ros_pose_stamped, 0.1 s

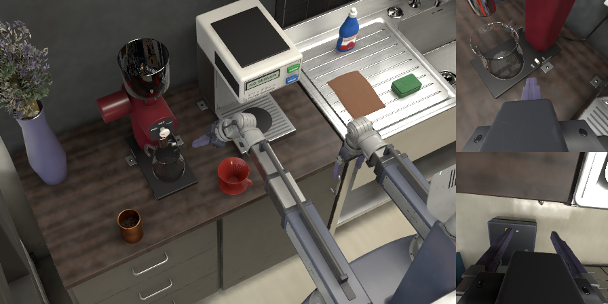R 465 -170 31, 0 0 -100, 0 -100 0, 80. L 760 245 92, 47 47 -74, 80 -58 15, 0. Camera -374 741 1856, 49 -27 -83, -47 -88 1
right_pose: {position: {x: 0.4647, y: -0.1703, z: 0.0313}, orientation: {x: 1.000, y: 0.000, z: 0.000, w: 0.000}}
right_gripper: {position: 0.0800}
left_pose: {position: {x: 0.7601, y: 0.2446, z: 0.0922}, orientation: {x: -0.819, y: -0.449, z: -0.344, w: 0.099}}
left_gripper: {position: 0.0000}

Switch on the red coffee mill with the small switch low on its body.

right_pose: {position: {x: 0.4647, y: -0.1702, z: 0.0313}, orientation: {x: 1.000, y: 0.000, z: 0.000, w: 0.000}}
left_pose: {position: {x: 0.7624, y: 0.2475, z: 0.0695}, orientation: {x: -0.827, y: -0.486, z: -0.272, w: 0.079}}
